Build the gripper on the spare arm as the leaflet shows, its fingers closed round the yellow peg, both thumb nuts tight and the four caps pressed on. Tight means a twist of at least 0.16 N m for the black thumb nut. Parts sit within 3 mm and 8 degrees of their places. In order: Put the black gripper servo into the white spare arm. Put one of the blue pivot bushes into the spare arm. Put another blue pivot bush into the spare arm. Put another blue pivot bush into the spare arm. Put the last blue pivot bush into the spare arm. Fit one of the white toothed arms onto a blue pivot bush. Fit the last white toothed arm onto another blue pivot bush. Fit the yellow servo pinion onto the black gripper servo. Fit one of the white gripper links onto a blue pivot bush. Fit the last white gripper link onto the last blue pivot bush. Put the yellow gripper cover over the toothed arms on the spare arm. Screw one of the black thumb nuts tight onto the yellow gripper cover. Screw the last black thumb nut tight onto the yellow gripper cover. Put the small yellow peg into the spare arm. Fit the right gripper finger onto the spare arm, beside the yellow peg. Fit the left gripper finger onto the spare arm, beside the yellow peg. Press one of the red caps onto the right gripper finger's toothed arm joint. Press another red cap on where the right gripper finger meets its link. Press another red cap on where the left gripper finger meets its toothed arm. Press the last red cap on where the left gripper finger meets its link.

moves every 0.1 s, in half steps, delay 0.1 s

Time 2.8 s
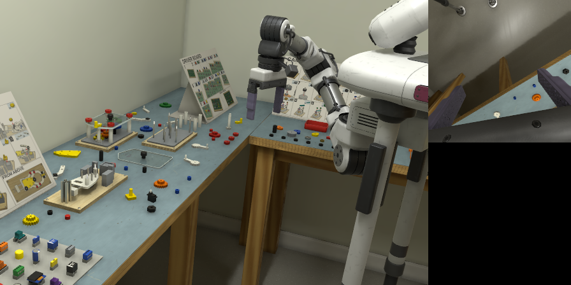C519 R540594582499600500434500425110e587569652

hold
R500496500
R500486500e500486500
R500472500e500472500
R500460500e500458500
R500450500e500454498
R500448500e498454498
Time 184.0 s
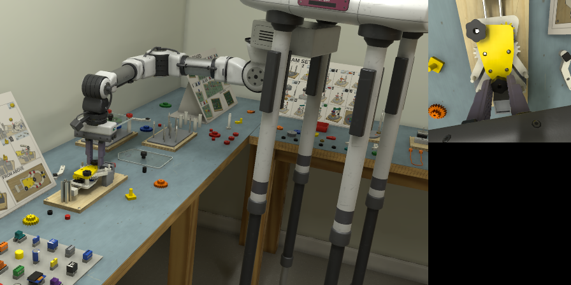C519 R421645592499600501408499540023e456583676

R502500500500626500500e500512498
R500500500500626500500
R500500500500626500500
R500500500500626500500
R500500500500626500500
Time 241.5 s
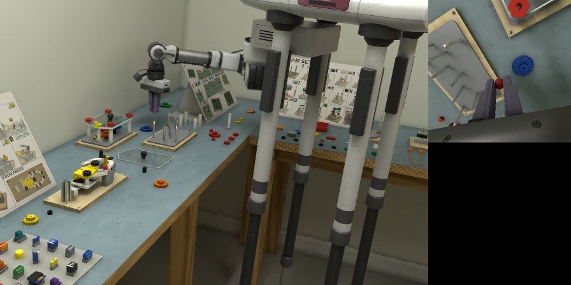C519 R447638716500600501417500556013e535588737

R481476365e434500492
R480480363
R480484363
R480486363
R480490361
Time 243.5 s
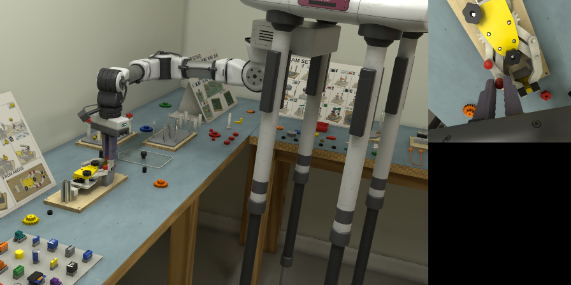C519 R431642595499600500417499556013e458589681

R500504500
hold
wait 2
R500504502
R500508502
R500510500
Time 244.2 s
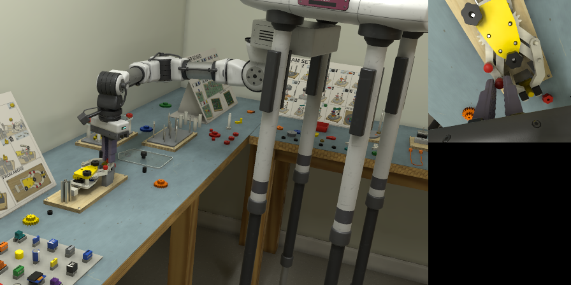C519 R431643595499600500417499556013e458589681

R500510500502500500500
R500510500
R500510500
hold
hold
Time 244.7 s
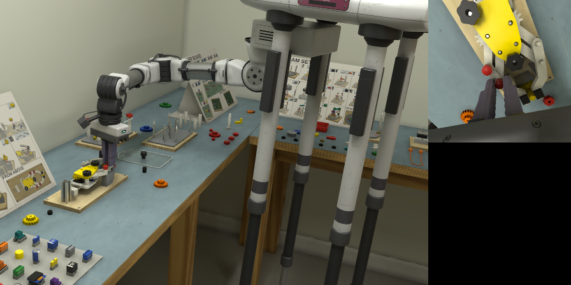C519 R431646595499600501417499556013e458590680

hold
R500502500
R500506500
R500512500
R500516500
R500520500
R500522500
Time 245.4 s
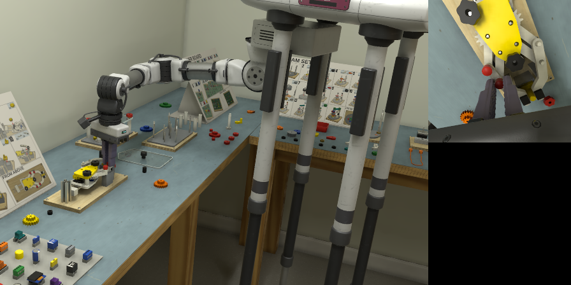C519 R431646595499600500417499556013e458590680

hold
R500518500
R500512500
R500508500
R500502500
R500498500
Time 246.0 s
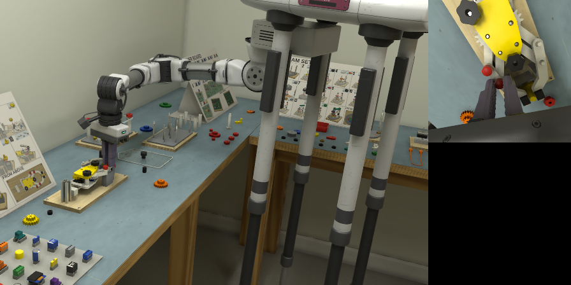C519 R431646595499600501417499556013e458590680

R500496500
hold
hold
R500498500500500500514
hold
hold
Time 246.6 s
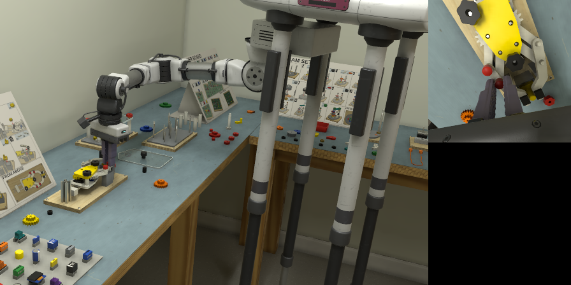C519 R431645595499600501417499556013e458590680

hold
hold
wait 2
R502486502
R503464507
R509452535
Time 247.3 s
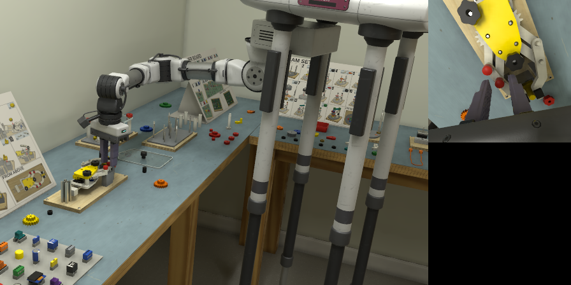C519 R431644595499600501417499556027e458588681

R520456572
R529466606e550494594
R539474625
R545482634498500498500
R551486635
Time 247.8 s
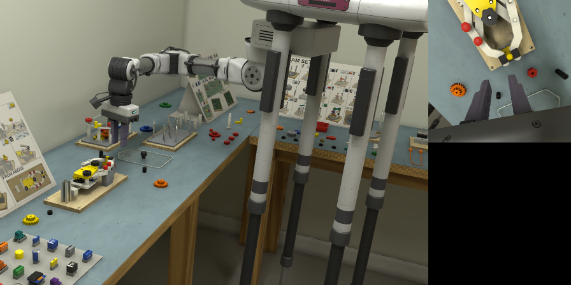C519 R437634617499600500417499556027e472586704

R556490634e610506607
R560492633e622508599
R564496632
R567498631e648472584
R571502627e659468572
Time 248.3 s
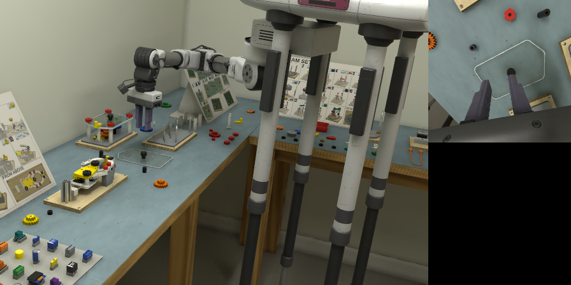C519 R452632651499600500417499556027e503585729

R576504626
R581506621
R583506620
R588512617
R590514615500500500500
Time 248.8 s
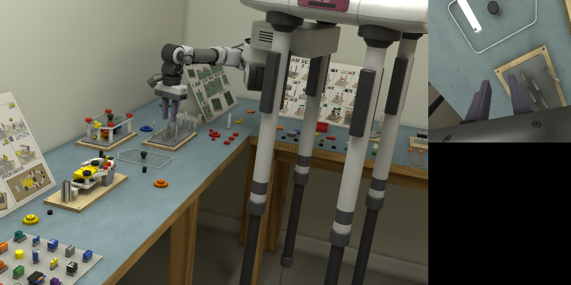C519 R471633682499600500417499555027e547584737

R593518610e673518465
R594522608e662520450
R597530602e650518438
R598536598e633516430
R591544584
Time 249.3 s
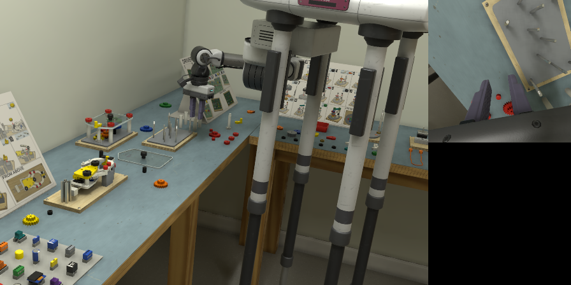C519 R495639709499600500417500555027e587589725

R575552569
R553552548
R531550527
R514534513
R503516505
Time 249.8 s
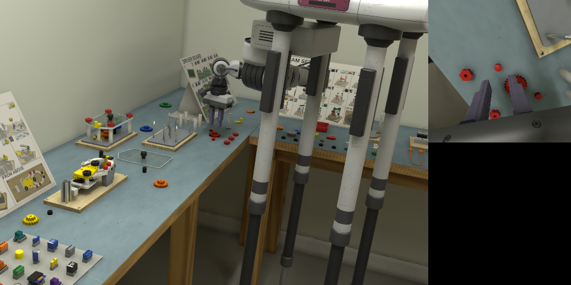C519 R510652723500600500417500556027e600593715

hold
hold
R497512495
R494526491
R492536488
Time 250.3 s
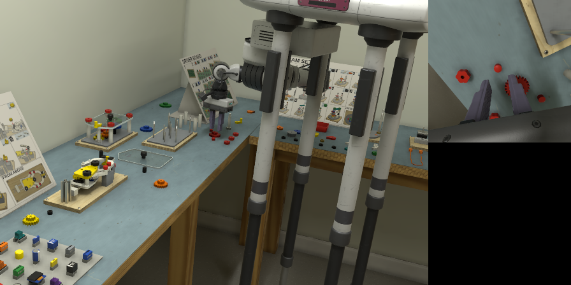C519 R510655722500600500417500556027e600594715

R492536488498502500500e496526499
R495532493
R499526496
R500520500
R500512500
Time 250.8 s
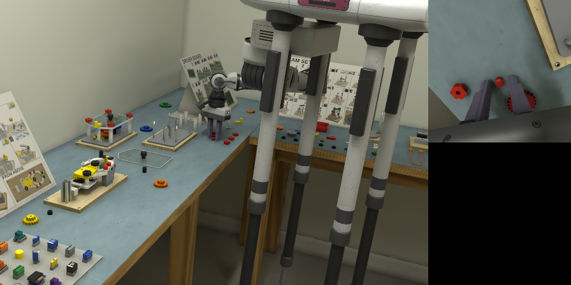C519 R509662721500600499417501556027e599598715

hold
hold
hold
R500500500500500500473
hold
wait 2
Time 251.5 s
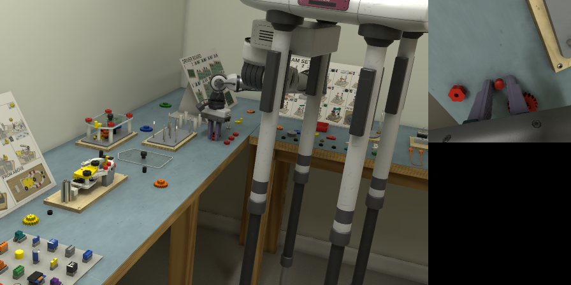C519 R509663721500600499417501556013e599598715

hold
hold
R498486500
R496462497
R481436486
R456420468e459476538
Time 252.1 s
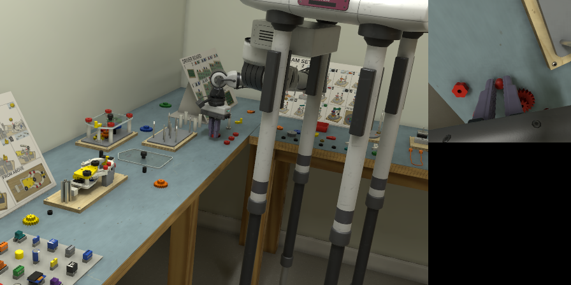C519 R508656720500600500417500556013e598595716

R429418448e426482558
R410428432
R402442422
R404454421
R405462417
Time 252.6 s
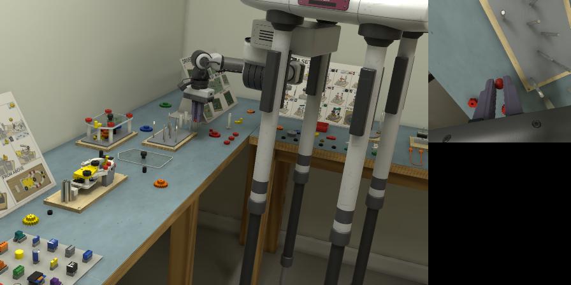C519 R486639703500600500417500556013e571590732

R402468410
R400472403500498500500e331484526
R399476399e325490508
R401480395
R404484392500500502500
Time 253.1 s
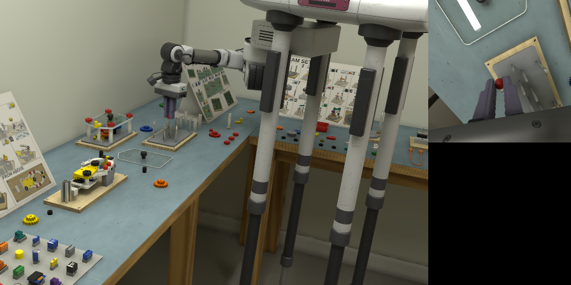C519 R461632679501600500417501556013e529586737

R407486388
R410488385502500502500
R414492384
R417496380e363494422
R419498379
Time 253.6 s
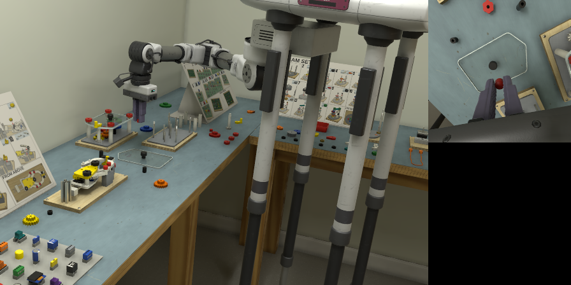C519 R439629649500600501417500556013e491581722

R422502377
R426506376
R431510373
R435516372
R437522374
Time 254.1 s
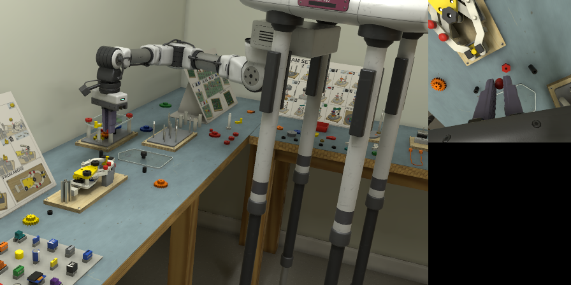C519 R422631617500600500417500556013e465580695

R445530384e440514385
R454538400e457518403
R468544430e472522427
R481546463e486524458
R493536486500498502500
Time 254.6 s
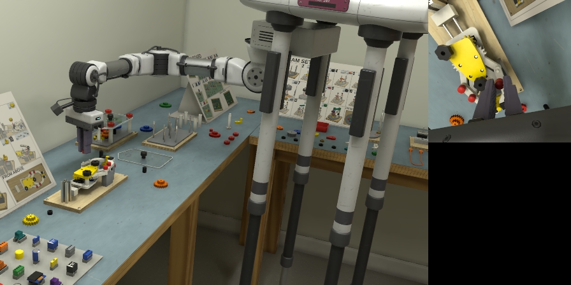C519 R412640594500600500417500556013e455584673

R498524500
hold
hold
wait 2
R502504500
R502508500498500500500
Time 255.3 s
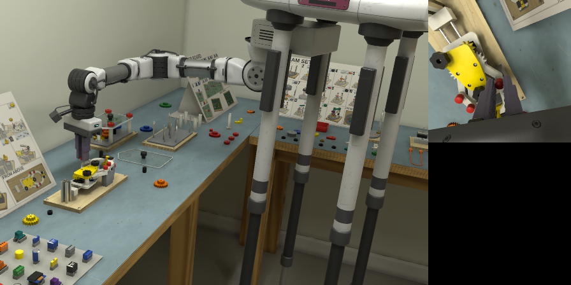C519 R412643594499600500416499555013e455585673

R502510500
R500508500
R502510500
R502510500
R500508500
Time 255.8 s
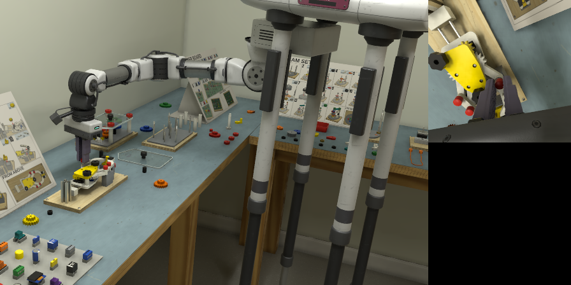C519 R412645594499600499416500555013e455587674

hold
hold
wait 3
R500506500
R500510500
R500516500
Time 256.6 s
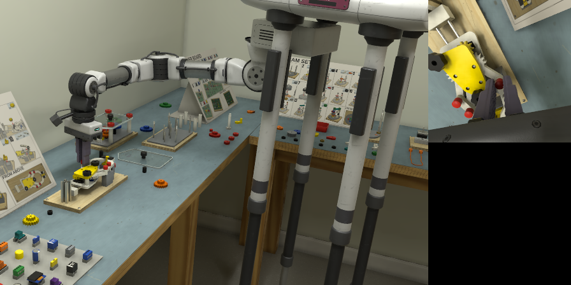C519 R412646594499600499416500555013e455587674

R500520500
R502522500
hold
R500518500
R500514500
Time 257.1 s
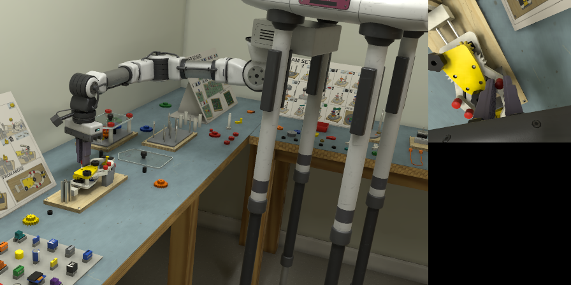C519 R412646594499600499417499555013e456587674

R500508500
R498504500
R498498500
R498496500
hold
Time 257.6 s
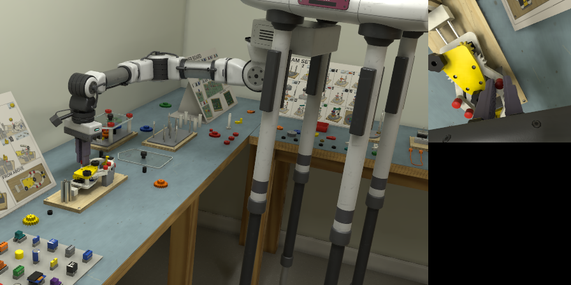C519 R412646594500600499416500555013e455587674

hold
hold
R500498500500502500514
hold
hold
hold
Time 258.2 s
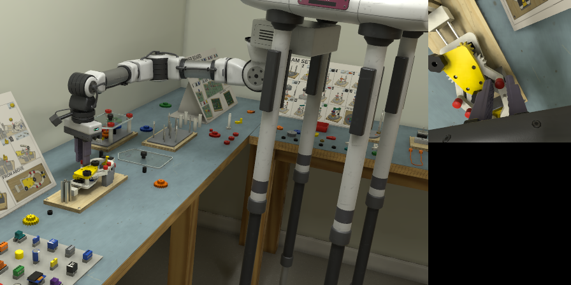C519 R412645594499600500417500556027e455587673

R500498502
R503480507
R509460514
R528456543
R547464575
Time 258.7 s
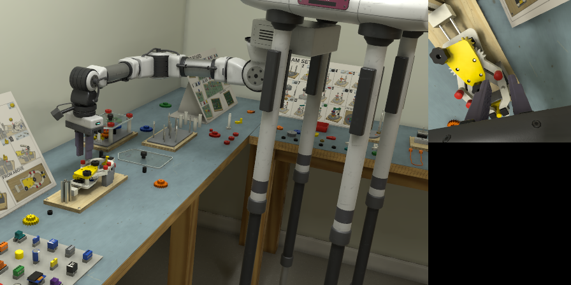C519 R414639598499600500417500555027e457583678

R566474606e551498609
R573478618
R578482623
R578484625
R578486625
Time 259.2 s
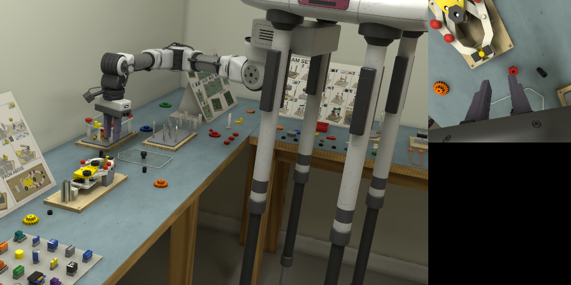C519 R432634626499600499417499556027e474582707

R578488625e613504604
R578490625e621508593
R578492625
R578494625
R578492625
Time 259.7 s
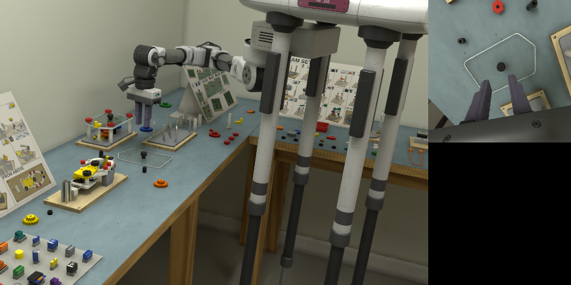C519 R451631658499600500417499556027e505583730

R578496625
R578498625e665514533
R578502625
R578504625
R578506625
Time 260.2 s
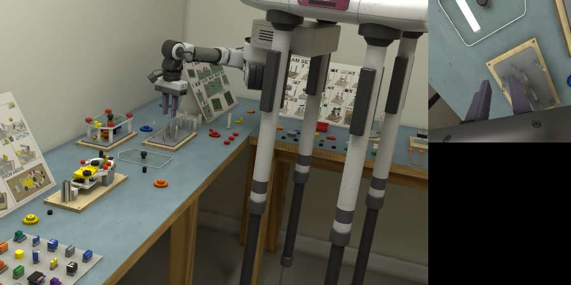C519 R470631689499600500417499556027e546586737

R576506624e652476477
R576510624500500500500e638472468
R576514626
R576522622
R574522624
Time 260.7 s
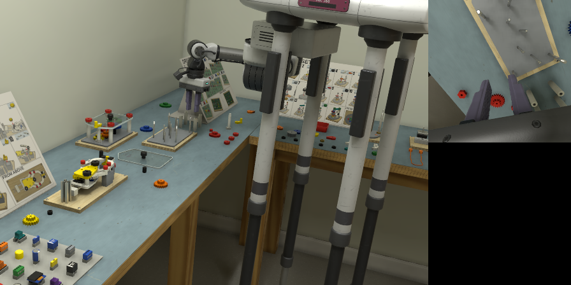C519 R490634721499600500417500556027e579583729

R573534620
R570544613
R559554596
R547562575e523532480
R529560547
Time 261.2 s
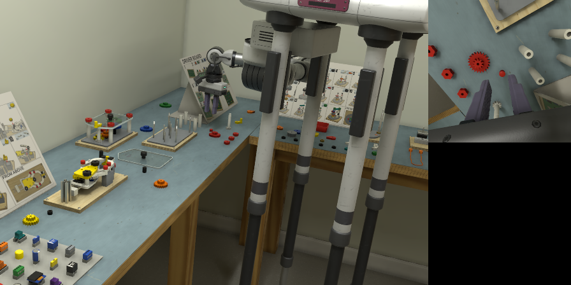C519 R506645747500600499417500556027e592588722

R513552525
R504532509
hold
hold
hold
hold
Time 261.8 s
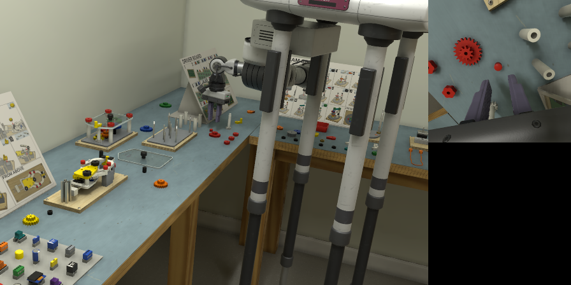C519 R508653750500600500417500556027e593592721

R495514495
R492526490
R491536486
R492534488
R495532493
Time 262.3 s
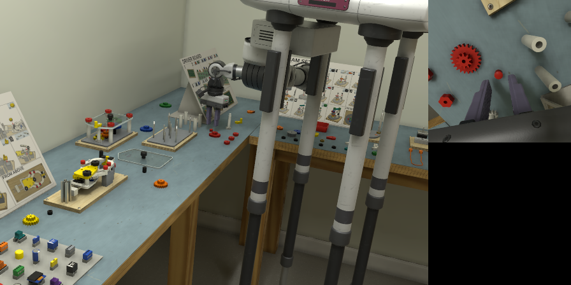C519 R506659748500600500417500556027e592594721

R498526498
R500518500
R500512500
hold
hold
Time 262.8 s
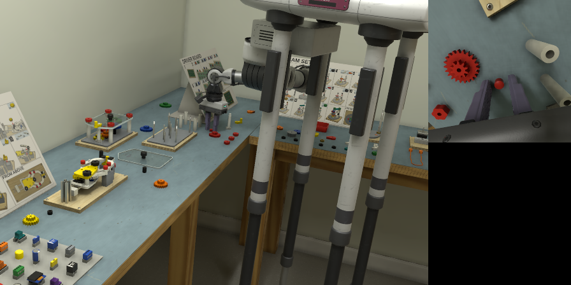C519 R506663748500600500417500556027e592596721

hold
R500500500500502500473
hold
R500500500500500500500
hold
hold
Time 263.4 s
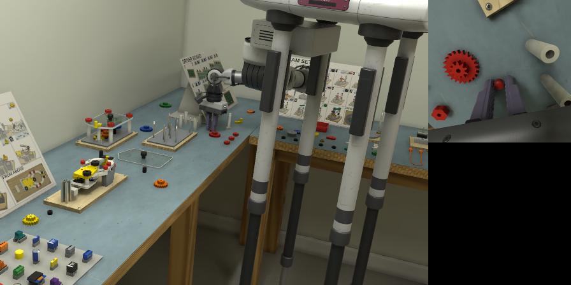C519 R506663748500600500417500556013e592596721

hold
R500486498
R498462498
R493434486e499474506
R479412465e494468511
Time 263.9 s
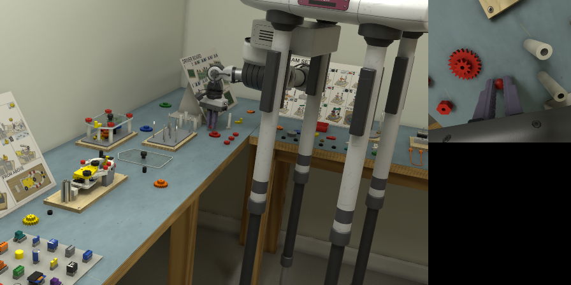C519 R505656747500600500417500556013e592593721

R462406439
R446416415
R436432399
R431448389
R428460385e422488541
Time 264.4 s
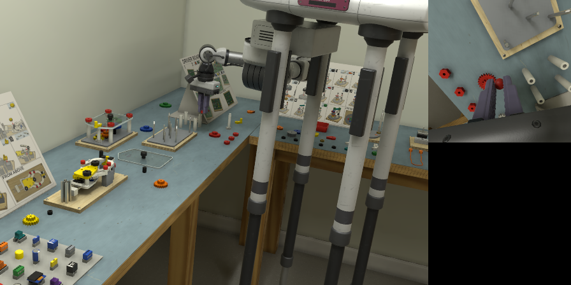C519 R492637726500600501417499556013e582585728

R427470382
R425476380
R425482380
R425486380
R425490380
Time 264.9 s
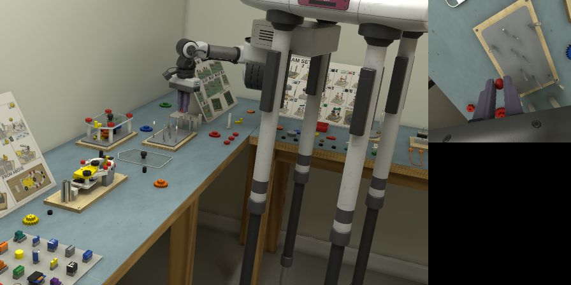C519 R474631696500600500417500556013e553581737

R425494380e344490504
R425498380e337496488
R425500380500500500500e337496476
R425502380
R423504380
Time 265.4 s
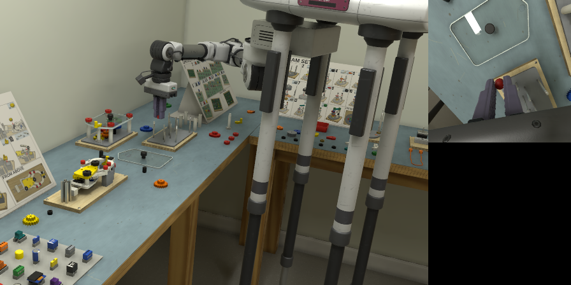C519 R455630665500600501417500556013e513578733

R423508380
R425510380
R425510380
R423512380e384508408
R423516382
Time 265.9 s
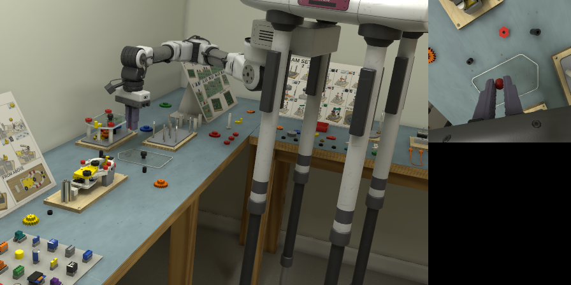C519 R436632634500600500417500556013e479577713

R425520382
R424522384
R429524393
R438526407
R455528433
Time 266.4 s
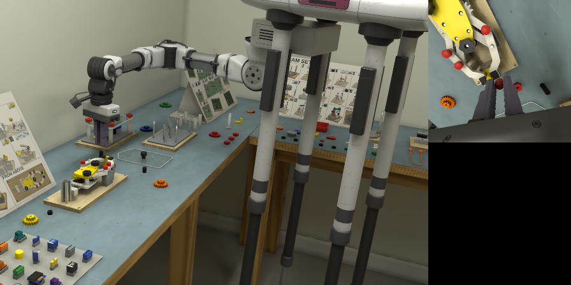C519 R419637606500600500417500556013e460579686

R471532461500498502500
R485528485
R493516494
hold
hold
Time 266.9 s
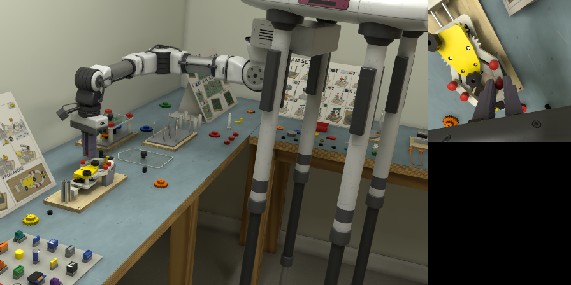C519 R415642600499600500417500555013e457582680

hold
R500502502
R502506502
R502510500
R500510500
R500510500
R500510500
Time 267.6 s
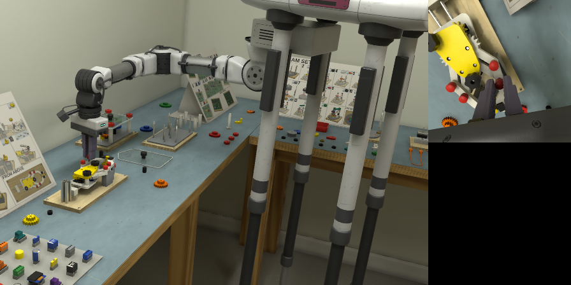C519 R415644600500600500417500555013e457583680

R500510500
hold
R500502500
hold
hold
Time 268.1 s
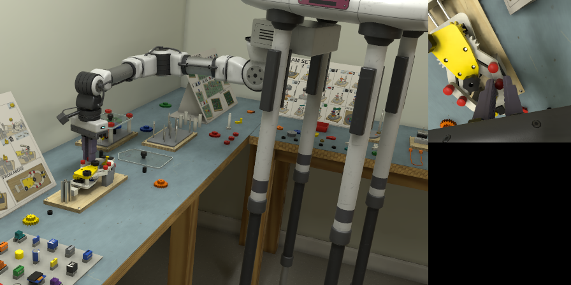C519 R415646600499600500417500555013e457583680

R500502500
R500506500
R500512500
R500516500
R500520500
R500522500500500500500
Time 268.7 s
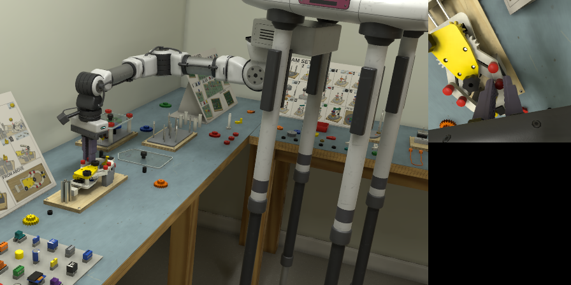C519 R415646600499600500417499555013e457584680

hold
R500518500
R500514500
R498508500
R498504500
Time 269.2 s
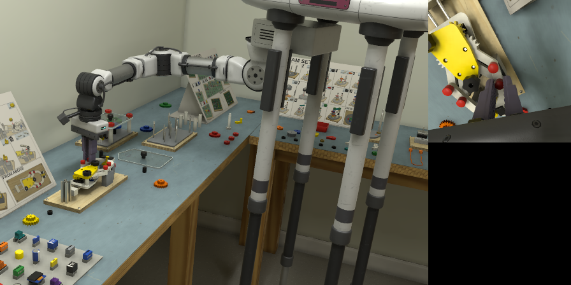C519 R415646600499600500417499555013e457584680

R498498500
R498496500
hold
R500498500
hold
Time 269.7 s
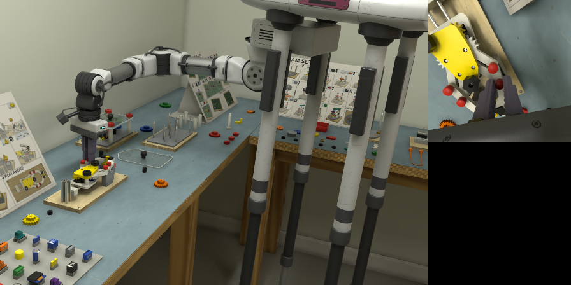C519 R415646600499600500417499555013e457583680

hold
R500498500500500500515
hold
hold
hold
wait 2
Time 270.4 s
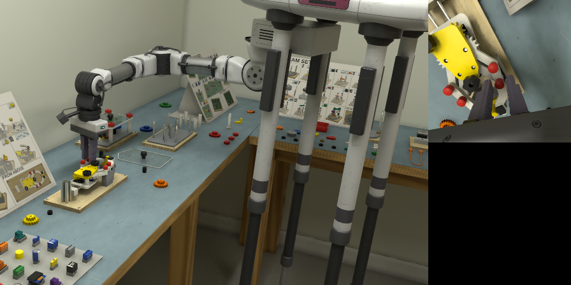C519 R415645600499600500417499555028e457583680

R500496500
R502476500
R504452499e501484504
R518430494
R533420489
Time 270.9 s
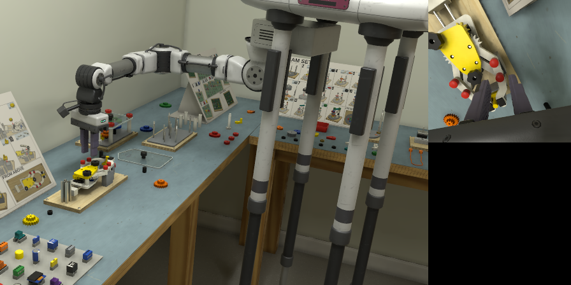C519 R416637600499600500417499555028e457580680

R542418484
R544430485
R538454485
R528476492
R515492495
